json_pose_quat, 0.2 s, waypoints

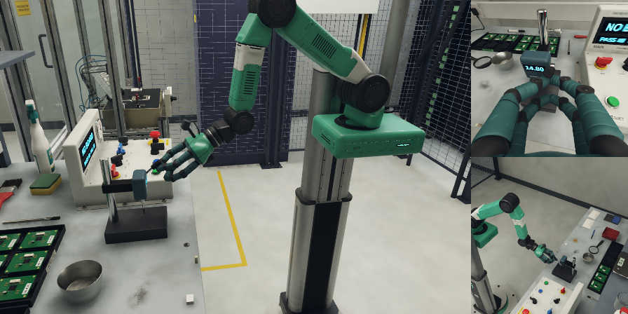R 151 -605 154, 16 -85 -50, -98 -19 0, 0, tips 18 -5 146, 18 5 146, -18 5 146, -18 -5 146. Camera 1003 -563 594, -89 16 -43, 17 98 1
{"arm": {"position": [0.151, -0.605, 0.154], "rotation": [0.317, 0.668, -0.554, 0.384], "gripper": 0.000, "thumb": [0.018, -0.005, 0.146], "index": [0.018, 0.005, 0.146], "middle": [-0.018, 0.005, 0.146], "ring": [-0.018, -0.005, 0.146]}}

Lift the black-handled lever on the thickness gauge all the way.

{"arm": {"position": [0.150, -0.613, 0.168], "rotation": [0.315, 0.669, -0.550, 0.387], "thumb": [0.018, 0.019, 0.132], "index": [0.018, -0.029, 0.123], "middle": [-0.018, -0.029, 0.123], "ring": [-0.018, 0.029, 0.123]}}
